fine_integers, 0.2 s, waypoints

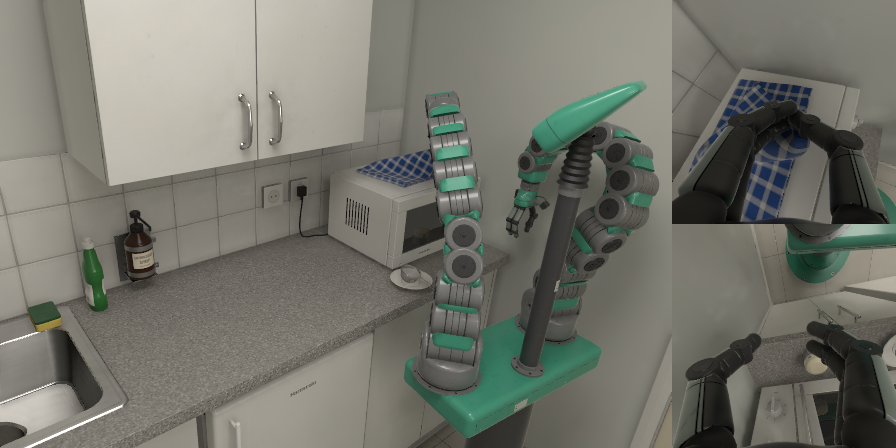R 270 -300 181, 0 0 -100, 0 100 0, 50, tips 0 -34 146, 12 33 147, -12 33 147. L 623 -224 410, 51 -59 -62, -85 -45 -27, 0, tips 0 13 144, 12 6 144, -12 0 146. Camera -706 1106 870, 76 -51 -40, -54 -84 5
26966,-29977,18129,1,-31410,-43,4987,0,-3428,14565,1152,3269,14685,-1151,3269,14685,62273,-22380,40997,21803,-15058,12384,0,0,1319,14364,1151,588,14369,-1152,46,14577

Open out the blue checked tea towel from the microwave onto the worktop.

26972,-29973,18122,-1,-31414,2,4998,0,-3459,14570,1151,3304,14690,-1152,3304,14690,58893,-18619,44452,21200,-14977,13133,0,0,348,13964,1152,1140,14069,-1152,952,14114
